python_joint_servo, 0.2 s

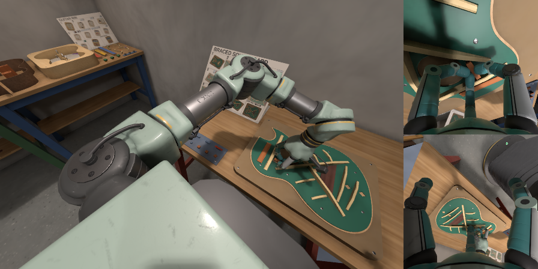R joints 122 66 -98 132 -107 119 95, 332 -300 219, 0 1 -100, -35 94 0, 142, tips 0 -82 147, 71 41 147, -71 41 147. L joints 95 6 -110 80 -109 98 -131, 501 17 31, -9 14 -99, -99 -13 7, 7, tips 0 15 134, 8 -6 131, -7 -6 131. Torso joints 359. Base. Head 45 50. Camera 80 53 530, 45 46 -77, 71 -71 0
right.servo_j([2.128, 1.158, -1.717, 2.301, -1.872, 2.084, 1.661])
right.gripper.move(0.142)
right.move_thumb(0.000, -0.082, 0.147)
right.move_index(0.071, 0.041, 0.147)
right.move_middle(-0.071, 0.041, 0.147)
left.servo_j([1.663, 0.111, -1.914, 1.401, -1.897, 1.702, -2.289])
left.gripper.move(0.007)
left.move_thumb(0.000, 0.015, 0.134)
left.move_index(0.008, -0.006, 0.131)
left.move_middle(-0.007, -0.006, 0.131)
torso.move(0.359)
base.move(0.000, 0.000, 0.000)
head.move(0.785, 0.870)

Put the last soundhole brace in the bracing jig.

left.servo_j([1.657, 0.108, -1.914, 1.404, -1.900, 1.698, -2.280])
left.gripper.move(0.000)
left.move_thumb(0.000, 0.011, 0.130)
left.move_index(0.008, -0.004, 0.130)
left.move_middle(-0.007, -0.004, 0.130)
